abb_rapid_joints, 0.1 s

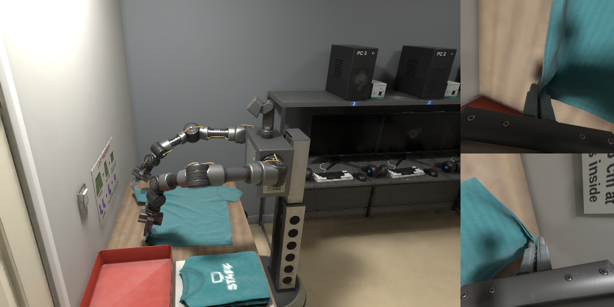R joints 93 16 -123 52 -36 -4 -136, 822 -246 88, 62 1 -78, 78 1 62, 3. L joints 100 18 -126 72 -52 5 -121, 692 222 68, 29 1 -96, -96 -1 -29, 3. Torso joints 701. Base. Camera 480 1498 1025, -14 -91 -39, -99 14 2
T_ROB_R: MoveAbsJ [93.4,15.8,-123.1,51.6,-36.4,-4.0,-136.2], vmax, fine, tool0;
T_ROB_R: g_MoveTo 2.6;
T_ROB_L: MoveAbsJ [100.5,17.5,-126.0,72.1,-52.1,4.7,-121.2], vmax, fine, tool0;
T_ROB_L: g_MoveTo 2.7;
Set_torso [701.2];
Set_base [0.0,0.0,0.0];

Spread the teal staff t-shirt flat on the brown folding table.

T_ROB_R: MoveAbsJ [92.0,15.4,-123.1,50.1,-32.7,-6.8,-137.2], vmax, fine, tool0;
T_ROB_R: g_MoveTo 0.0;
T_ROB_L: MoveAbsJ [100.1,18.3,-125.9,72.8,-49.7,1.0,-121.2], vmax, fine, tool0;
T_ROB_L: g_MoveTo 0.0;
Set_torso [699.8];
Set_base [0.1,0.0,0.0];
